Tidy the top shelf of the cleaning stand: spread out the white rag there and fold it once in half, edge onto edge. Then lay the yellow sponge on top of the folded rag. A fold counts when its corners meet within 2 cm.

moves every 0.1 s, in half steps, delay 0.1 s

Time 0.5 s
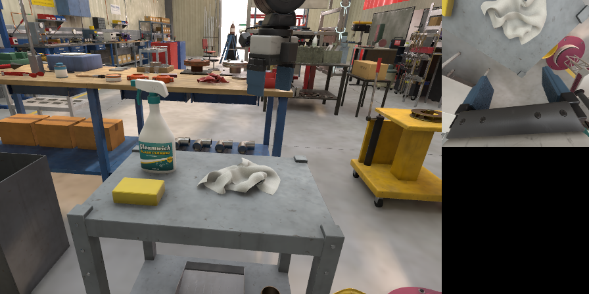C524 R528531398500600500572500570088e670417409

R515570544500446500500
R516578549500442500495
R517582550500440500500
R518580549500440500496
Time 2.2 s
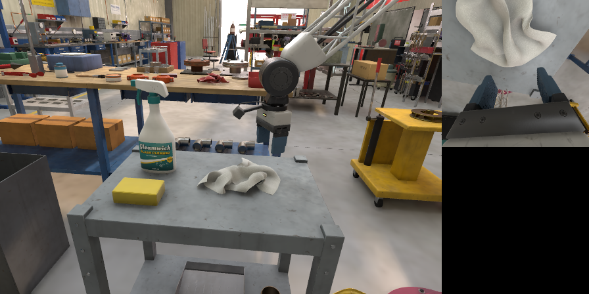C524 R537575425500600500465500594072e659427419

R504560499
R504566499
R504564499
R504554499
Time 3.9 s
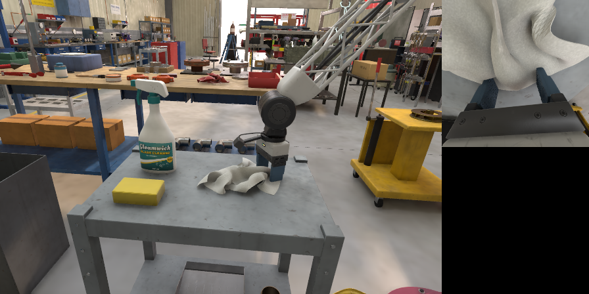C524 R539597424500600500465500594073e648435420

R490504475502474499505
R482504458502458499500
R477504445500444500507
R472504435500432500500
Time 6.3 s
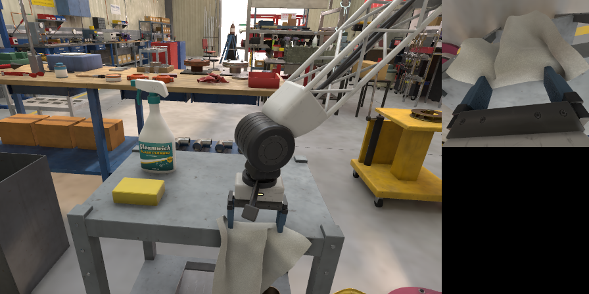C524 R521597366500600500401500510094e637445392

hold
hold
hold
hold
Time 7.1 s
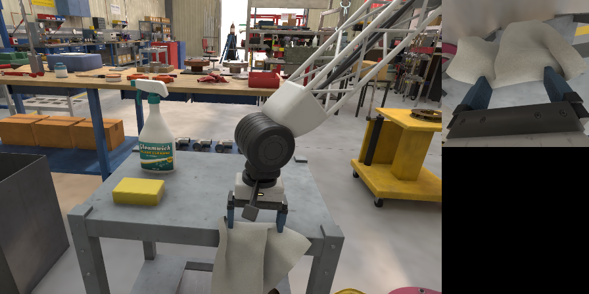C524 R521597366500600500401500510094e637445392

hold
hold
hold
hold
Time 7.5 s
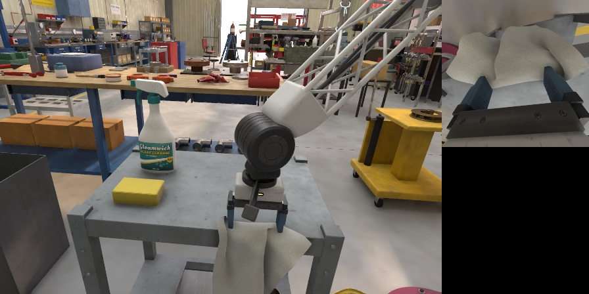C524 R521597366500600500401500510094e637445392

hold
hold
hold
hold
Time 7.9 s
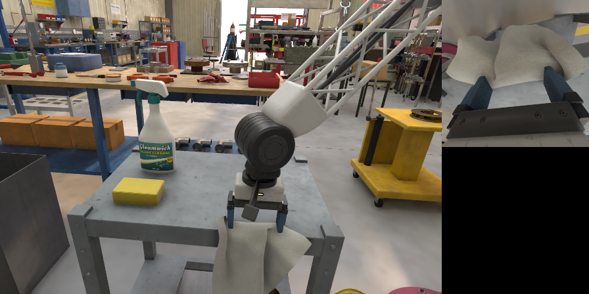C524 R521597366500600500401500510094e637445392

hold
hold
hold
hold
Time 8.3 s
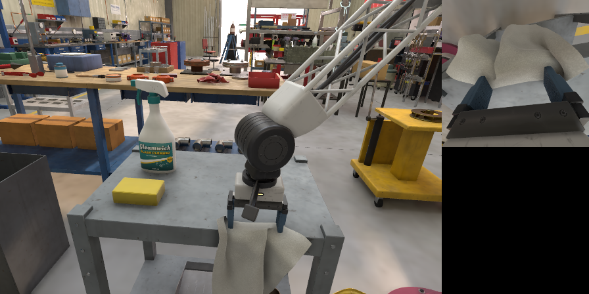C524 R521597366500600500401500510094e637445392

hold
hold
hold
hold
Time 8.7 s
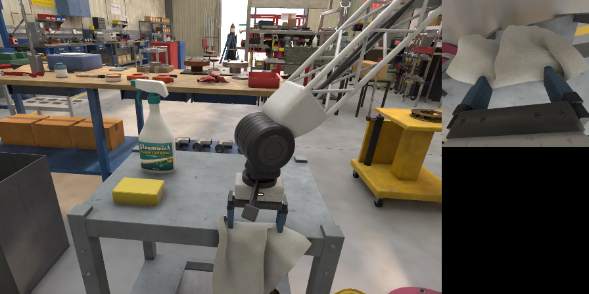C524 R521597366500600500401500510094e637445392

hold
hold
hold
hold
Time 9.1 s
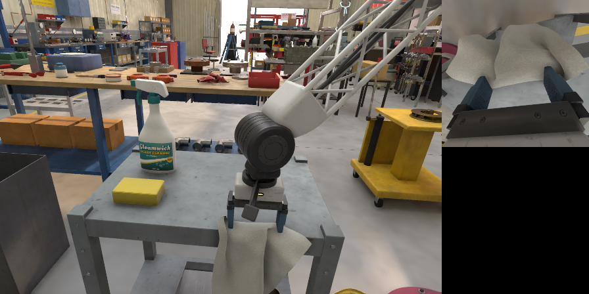C524 R521597366500600500401500510094e637445392

hold
R502504522500504500500
R503504546500506500500
R504504573500508500500
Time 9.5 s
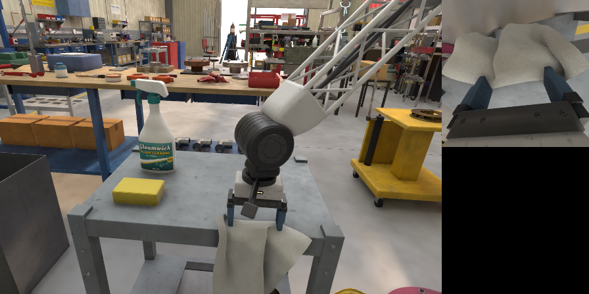C524 R521597369500600500401500512094e637445393

R506504592500508500500
R506504605500506500500
R506504607
R506504607
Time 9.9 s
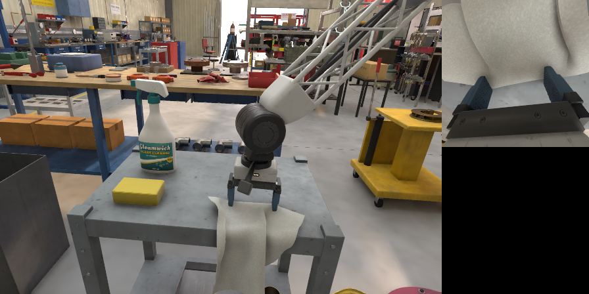C524 R522597385500600500401500516094e638443401

R507504609
R506504605
R506504595
R504504573
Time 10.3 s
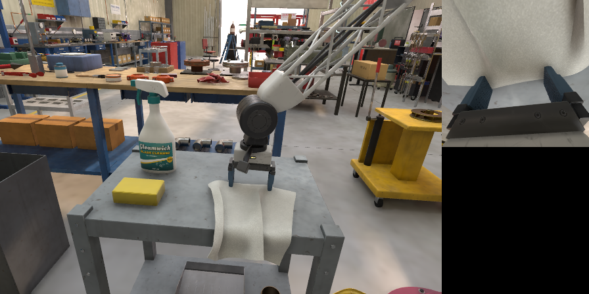C524 R523597410500600499401500516094e639442412

R503504552
R501504527
hold
R501504502
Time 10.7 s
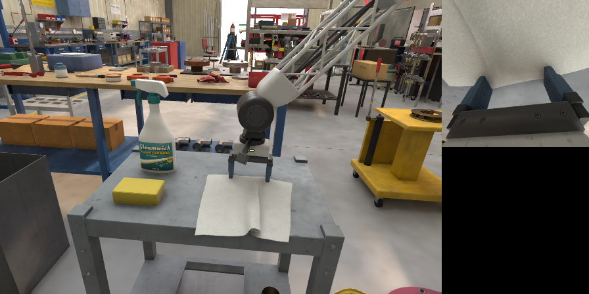C524 R523597419500600500401500517094e639442417

R501504502
hold
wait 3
R501504507500512500500
R501504512500526500500
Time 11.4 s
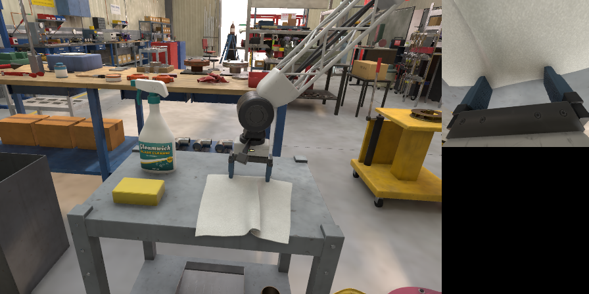C524 R523597419500600500401500517094e639442417

R502504516500532500500
R502504516500534500500
R502504516502532499500
R501504514502528499500
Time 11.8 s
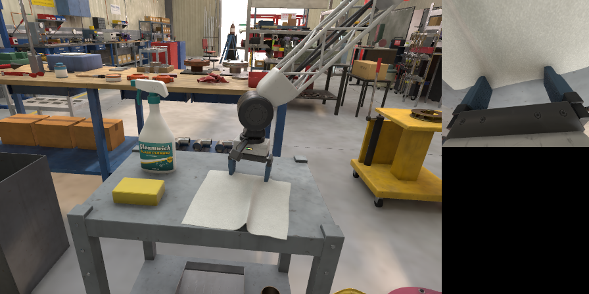C524 R524597421500600499407500537094e639442418

R502504509500516500500
R501504504500506500500
hold
R500504500
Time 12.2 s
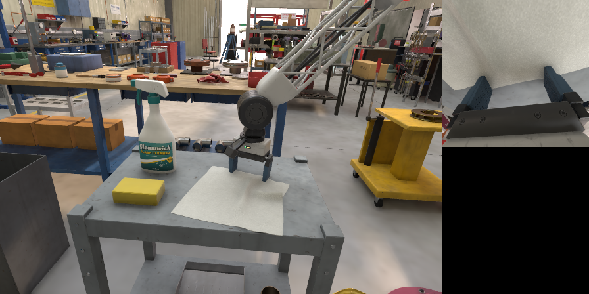C524 R524597423500600500412500548094e639442419

R500504500500498500500
R499504493500488500500
R500504484500476500500
R502504483500468500500
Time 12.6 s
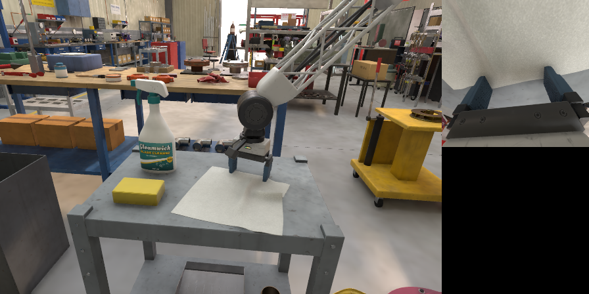C524 R524597422500600500410500543094e639442419

R504504489500466500500
R503504495500468500500
R503504498500472500500
R502504499500482500500
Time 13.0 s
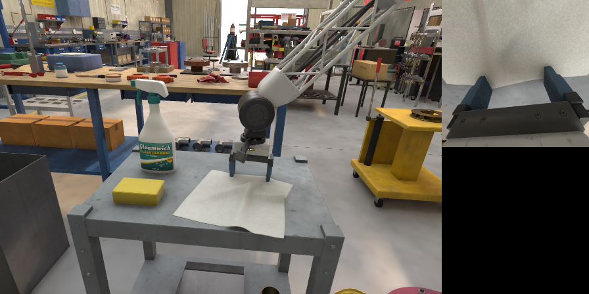C524 R524597420500600500403500523094e640442418

hold
hold
R505504519502502499500
R509504541502504499500
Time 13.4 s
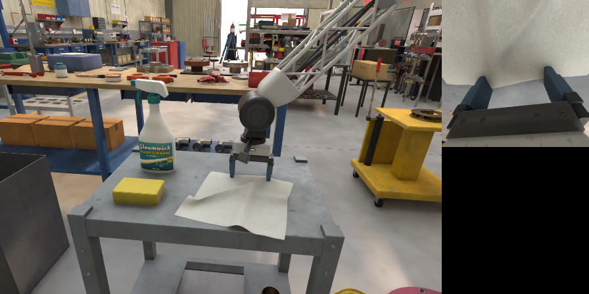C524 R524597420500600500401500516094e640442418

R514504560500506500500
R515504567500508500500
R514504560500508500500
R513504546
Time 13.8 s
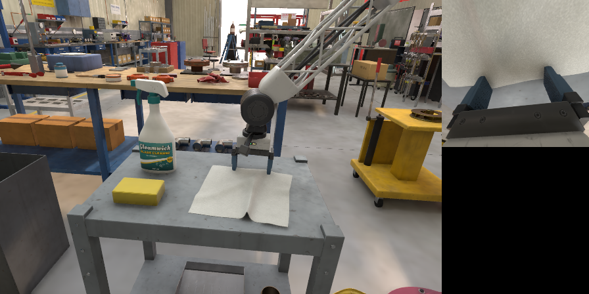C524 R527597432500600500402500521094e641441423

R507504525
R503504510502502499500
hold
hold
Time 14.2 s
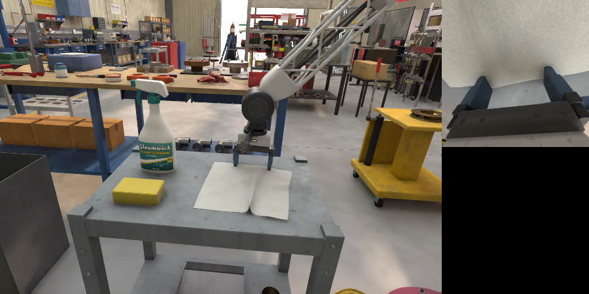C524 R528597437500600500403500523094e642440426

R501484502
R500466497500500500495
R496456472
R494460444500500500489
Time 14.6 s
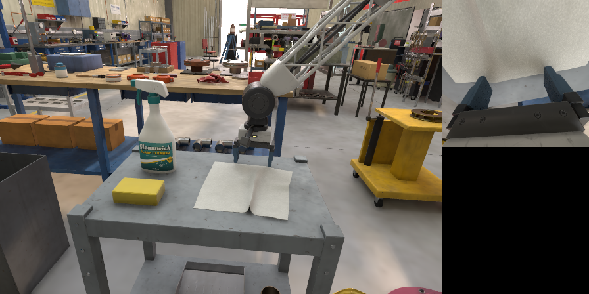C524 R528592436500600500403500523092e644439425

R489470422
R488482407500500500493
R487490403
R486490402500498500494
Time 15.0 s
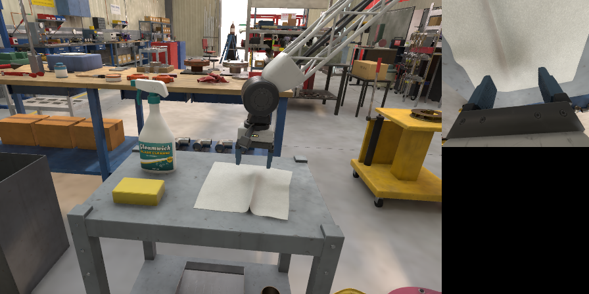C524 R526587418500600500403500523076e646436418

R486490402
R487488403500500500494
R488490410
R490492419
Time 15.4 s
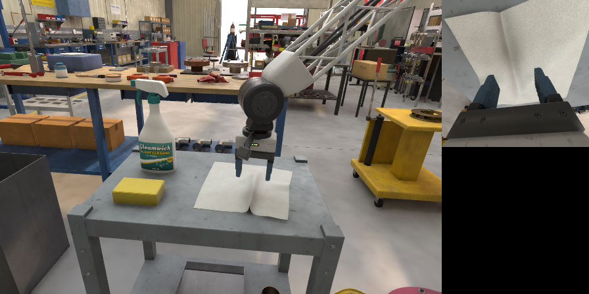C524 R523585398500600501402500522064e645437408

R493496439
R493498459
R497500480
R499498493498498501497
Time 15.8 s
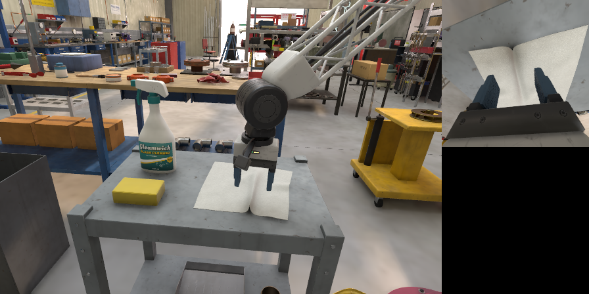C524 R521584386500600501402500522064e644438402

R500500500498498501497
R500500500500500500500
hold
hold
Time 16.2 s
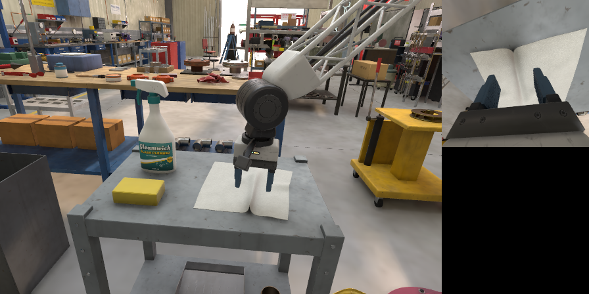C524 R521584385500600500402500522061e644438402

hold
R501522502
R501544502e475512497
R500554500
R499546498
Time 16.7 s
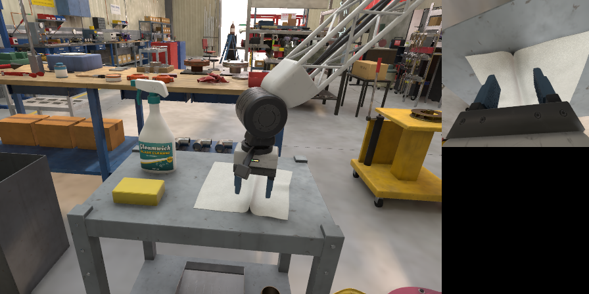C524 R521590386500600500402500522061e641439402

R500534500
R500522500
R500516500
R500514500
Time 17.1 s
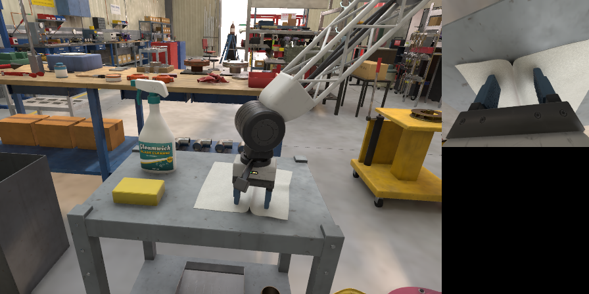C524 R521596385500600500402500522061e638442401

hold
hold
hold
R504504486500498500520
R509504473500496500533
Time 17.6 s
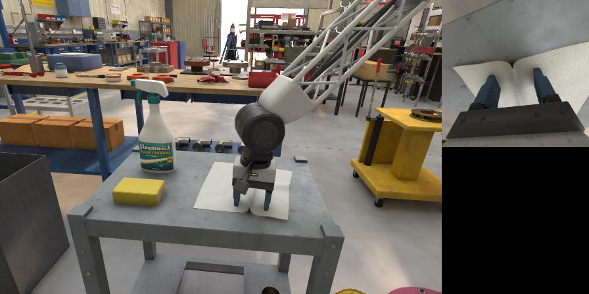C524 R521597385500600500402500521061e637443401

R511504463500494500500
R512504457500492500500
R513504452500492500500
R513504449502490499500
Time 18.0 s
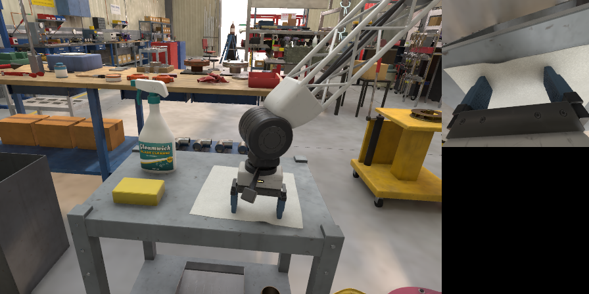C524 R523597377500600500401500517094e638443398

R513504449502490499500
R509504457500492500500
R505504473
hold
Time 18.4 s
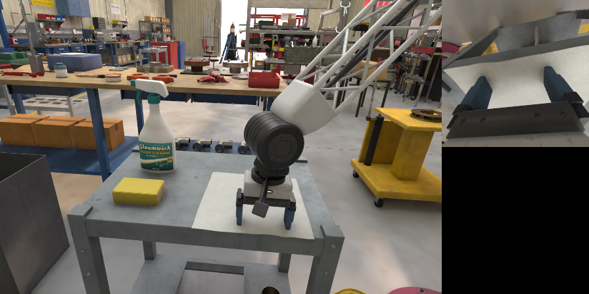C524 R525597368500600500401500511094e639443393

R502504499
R502504499
hold
R501502504500498500500
R501498507500496500500
